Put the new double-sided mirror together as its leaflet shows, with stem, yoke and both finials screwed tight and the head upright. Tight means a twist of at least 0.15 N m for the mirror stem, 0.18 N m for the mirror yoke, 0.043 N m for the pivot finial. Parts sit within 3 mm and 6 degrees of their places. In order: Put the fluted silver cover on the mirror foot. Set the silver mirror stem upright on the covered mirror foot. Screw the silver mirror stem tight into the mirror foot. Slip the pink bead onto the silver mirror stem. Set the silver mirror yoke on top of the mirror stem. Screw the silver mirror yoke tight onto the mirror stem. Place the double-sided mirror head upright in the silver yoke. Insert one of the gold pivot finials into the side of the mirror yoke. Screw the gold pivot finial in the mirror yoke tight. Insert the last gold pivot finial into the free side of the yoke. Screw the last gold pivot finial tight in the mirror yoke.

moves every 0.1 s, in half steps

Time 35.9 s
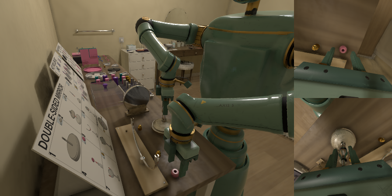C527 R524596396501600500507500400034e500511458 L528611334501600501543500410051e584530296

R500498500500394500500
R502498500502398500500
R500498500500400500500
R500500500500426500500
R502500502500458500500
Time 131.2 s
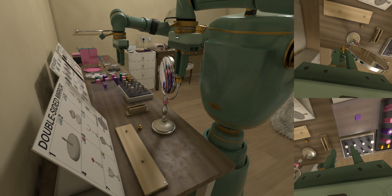C527 R468558458500600500456500590045e513513514 L531544373500600500453500588019e573491314

L502500500502402500500
L502500500500402500500
L502500500500406500500
L502506500500428500500
L500514500500454500500e506482510
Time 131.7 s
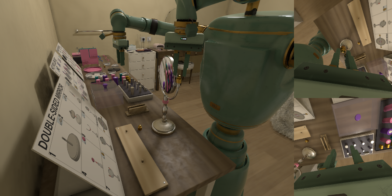C527 R468558458500600500456500590045e513513514 L531545373500600500402500522019e577481317

L500514500500476500500
L502510500
hold
L502500500500500500500
hold
hold
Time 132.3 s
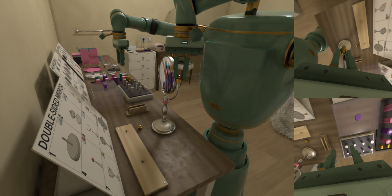C527 R468558458500600500456500590045e513512514 L531547373500600500401500511020e577480318

L500500500500500500481
hold
hold
hold
L500500500500522500500
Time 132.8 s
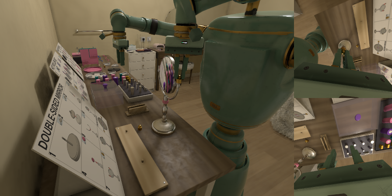C527 R468558458500600500456500590045e513512514 L531547373500600500401500511012e577480318

L500502500500560500500
L502502500500586500500
L502500500500594500500
L500500500500596500500
L500500500500594500500
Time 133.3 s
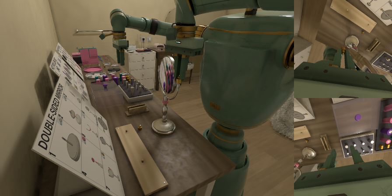C527 R468558458500600500456500590045e513513514 L531547373500600499442500581012e573490314

L500500500502594500500
L500502500502596500500
L500502500500594502500
L500502500500594502500
L500502502500596500500
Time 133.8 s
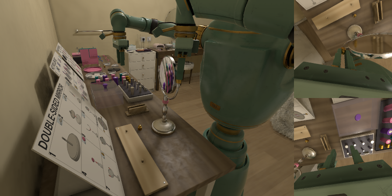C527 R468558458500600500456500590045e513512514 L531547373499600500519500598013e569502312

L500500502500594500500
L502500502500586500500
L502500502500568500500
L502500502500558500500
L502500502500554500500
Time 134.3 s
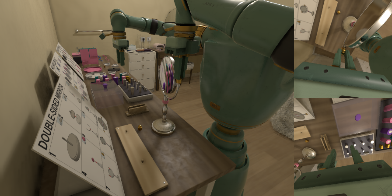C527 R468558458500600500456500590045e513512514 L531547373499600500583501556013e566511313

L502500500500540500500
L502500500500518500500
hold
hold
L502500502500502500515
L502500502500502500507
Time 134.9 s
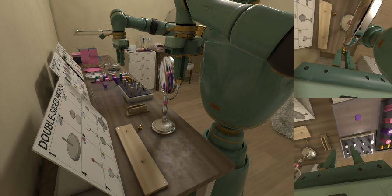C527 R468558458500600500456500590045e513512514 L531547373499600500590501544017e566513313

hold
L500500500
R506508486 L502488498502498500508
R517526465 L502466496
R528544443500502500503 L503458478500496500508
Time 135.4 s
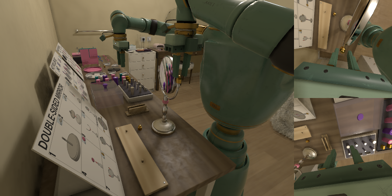C527 R469561454500600500456500590045e512513512 L531544373499600501589500545027e566511313

R534558427 L504470448500494500500
R537562419500502500494 L504486422500490500505
R537562417 L505500408500486500500e554490448
R537562419498502500493 L503512406500486498503e556502448
R537562419 L503522406498486500500e549522454
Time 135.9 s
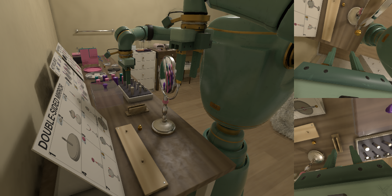C527 R479578433500600500457500590041e505521500 L532541352499600501584500554044e578508301

R537562417 L503534408498486500500e547534457
R537564415500502500500 L503540410500486500500e545538463
R537562417500502500497 L505544414500486500500
R537560419498502500507 L505548416498486500500
R537560419 L504544432498488500504
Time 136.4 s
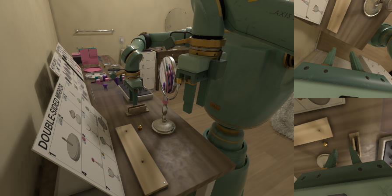C527 R489595410500600500459500591038e500532481 L533553328500600501576500565044e591519291

R537562419 L503530454500492500500
R532554433500502502500 L501516472500494500500
R521538453 L501508484
R513524468498500500503 L500504494
R509512482498500500500
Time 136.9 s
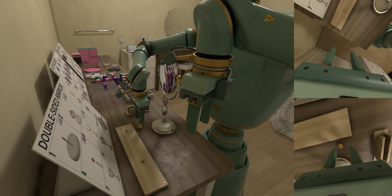C527 R496608394500600500460500592041e501540465 L533558320500600501573500568048e595523289

R504504492498500502495
L502498502500500500503
R500500500500500500500
L500498500500500500496
hold
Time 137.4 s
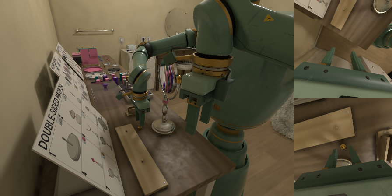C527 R496609392500600500460500592036e501541464 L533558320500600501573500568047e595523289

hold
hold
hold
R502516502
R502530502
R500528502
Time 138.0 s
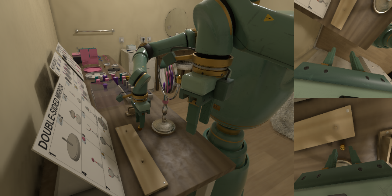C527 R497612393500600500460500592036e501543464 L533558320500600501573500568045e595523289

R500516500500500500464
hold
R502500500500498500500
R500500500
hold
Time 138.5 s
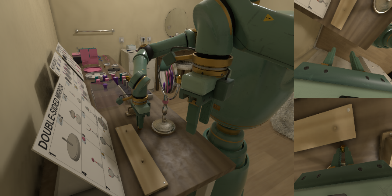C527 R496614393500600500459500591012e502544463 L533558320500600501573500568045e595523289

hold
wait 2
R500468502500498500500
R500434506500490500500
R497410520500468500500
R491400534500444500500
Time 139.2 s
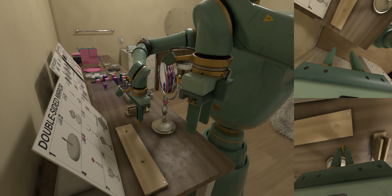C527 R496602395500600499449500586012e500536466 L533558320500600501573500568045e595523289

R487402546500424500500
R482404553502410500500
R482406557502404498500
R482406557502404498500
R484404556500402500500
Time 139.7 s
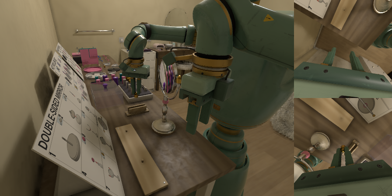C527 R491576409500600499402500521012e499516481 L533558320500600501573500568045e595523289

R492402552500398500500
R509404542502396500500
R527410535502396500500 L502500500
R551416524502392498500 L502500500
R570424512502394498500
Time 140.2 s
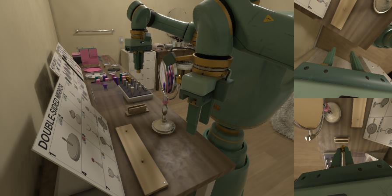C527 R496551419500600499429499430012e505499491 L533558320500600501573500568045e595523289

R582430503502396500500
R586440495502406498500
R570456494502428498500
R548472496500452498500
R528484499500472498500
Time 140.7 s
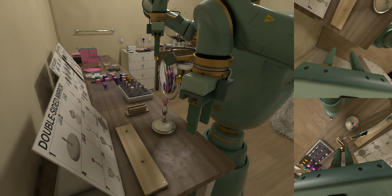C527 R515538419500600500496500400012e509490490 L533558320500600501573500568045e595523289

R516490501500484498500
hold
hold
hold
hold
R502518500
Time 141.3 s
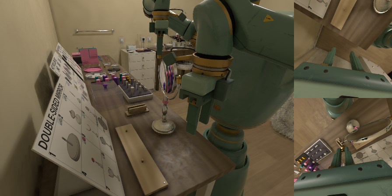C527 R516536419501600500503500400012e509489490 L533558320500600501573500568045e595523289

R500536498
R500534498
R500524500
R500518502
R500516502
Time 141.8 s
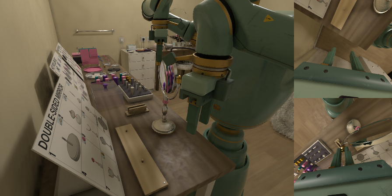C527 R516544419501600500503500400012e507493490 L533558320500600501573500568045e595523289

R502514500
R504514500500506500500
R504514502500544500500
R502512502500586500500
R502512502500604498500
